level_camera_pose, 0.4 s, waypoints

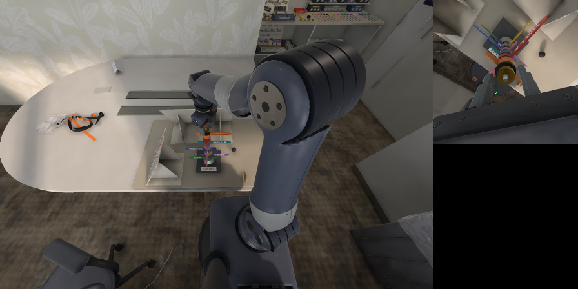R -47 494 412, 0 100 1, 54 -1 84, 43. Base. Head 0 56. Camera 818, 0 83 56, 100 0 0
R488623353500600501554499584043 B500500500 E500500

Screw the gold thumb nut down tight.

R488623353500600501548499588043
